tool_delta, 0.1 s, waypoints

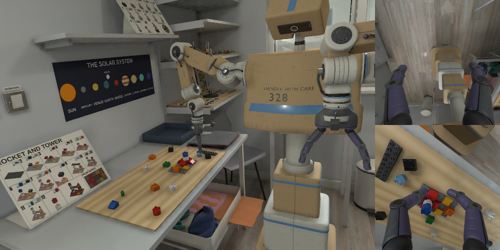R 17 489 1254, 0 100 0, 2 0 -100, 39, tips 0 -28 146, 0 28 146. L 355 311 618, 0 100 0, -88 0 47, 126, tips 0 75 146, 0 -74 147. Base. Camera 591, -3 27 96, 100 10 0

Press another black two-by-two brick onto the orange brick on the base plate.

R500500500500501500501t500501500i500500500 L500500500500500500500 B450499500
